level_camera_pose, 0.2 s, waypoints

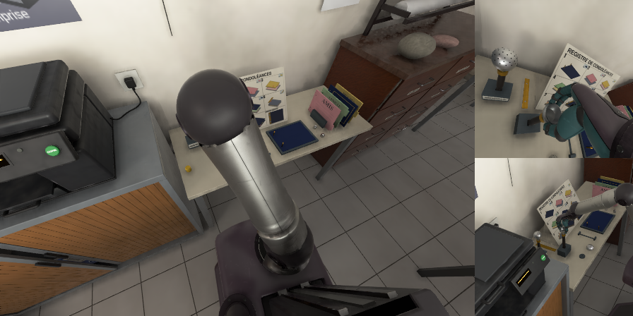R -84 580 580, -1 100 0, 5 0 100, 38, tips 15 20 124, 24 72 125, 6 74 125, -10 43 56, -22 42 51. Camera 777, 0 82 57, 100 0 0
R479645395499600500505500600038t500500500i500500500m500500500r500500500l500500500

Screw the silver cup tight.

R479645395500600500528500596024t503523494i498488497m500488496r500499500
